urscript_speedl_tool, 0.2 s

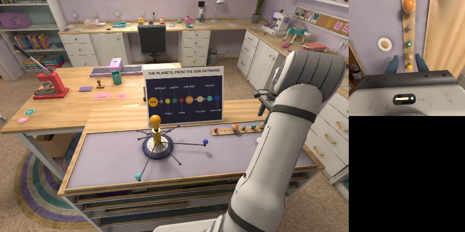R 437 554 594, 0 100 0, -16 0 99, 46. Base. Camera 658, 0 67 74, 100 0 0

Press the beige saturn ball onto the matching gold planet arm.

speedl(in_tool([-0.100, 0.022, 0.063, 0.00, 0.00, 0.00]), a=5)
rq_move(147)
set_base([0.000, 0.000, 0.00])
